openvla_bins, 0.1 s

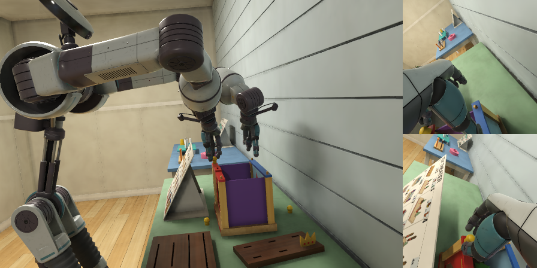R 48 94 1384, 9 99 14, 37 -17 91, 26, tips 22 34 153, 30 81 155, 5 81 154. L 219 71 1387, 8 99 11, 8 11 -99, 86, tips 21 14 152, 21 -130 153, 8 -54 93. Base. Camera 1252, -9 -99 -11

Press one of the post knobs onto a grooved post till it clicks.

128 126 128 128 128 128 57 128 128 128 128 128 128 128 128 128 128 128 128 128 128 128 183 128 128 128 128 128 128 128 128 128 128 128 128
